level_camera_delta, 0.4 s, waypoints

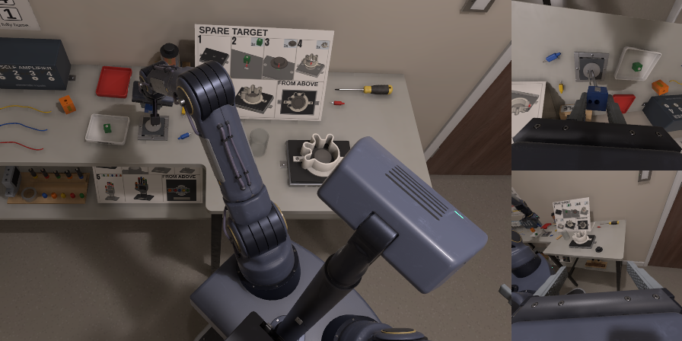R 650 893 250, -34 46 82, 94 11 33, 110. L -215 1100 816, -21 93 31, -98 -20 -6, 33. Base. Camera 1236, 8 87 48, 100 -9 0

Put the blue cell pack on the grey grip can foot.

R500500500 L498508500500500500467 B500500500
